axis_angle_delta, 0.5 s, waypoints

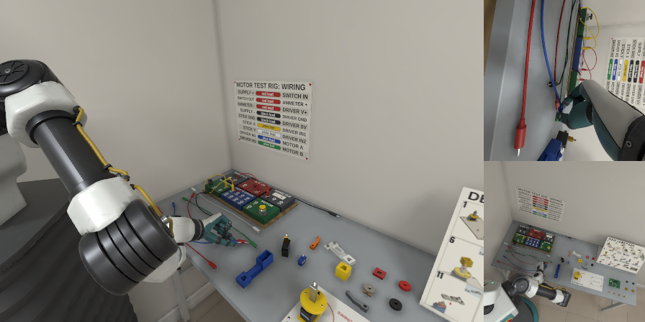R 138 -504 35, -10 -74 -66, 99 -14 0, 0, tips 14 36 125, 17 57 126, 7 44 66, -10 42 58, -22 41 53. Base. Camera -459 -511 580, 91 -7 -41, -11 -99 -7

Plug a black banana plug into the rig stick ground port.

position: -3.0 0.8 -0.6; rotation: -0.01 0.01 -1.00 21.6; gripper: 0.0; thumb: 0.1 0.8 -0.3; index: 0.1 -0.8 -0.3; middle: 0.0 0.0 0.0; ring: 0.0 0.0 0.0; little: 0.0 0.0 0.0
base: 0.0 0.0 0.0
